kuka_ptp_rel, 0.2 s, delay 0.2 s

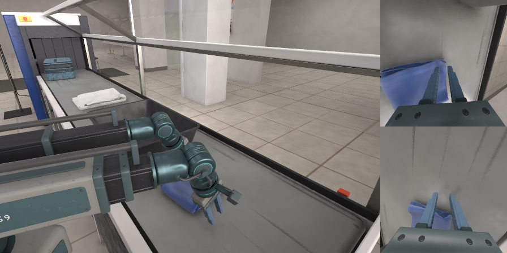R joints 63 25 25 9 -73 -118, 319 -618 35, 26 -20 -94, -77 55 -33, 30. L joints -58 161 161 -11 -62 -65, 521 -518 52, 39 -30 -87, 70 -52 49, 20. Torso joints 521. Camera -139 -611 529, 90 13 -42, 13 -99 -1

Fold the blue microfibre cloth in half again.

L: PTP_REL {A1 0.06, A2 -0.2, A3 -0.2, A4 0.30, A5 0.24, A6 -0.25}
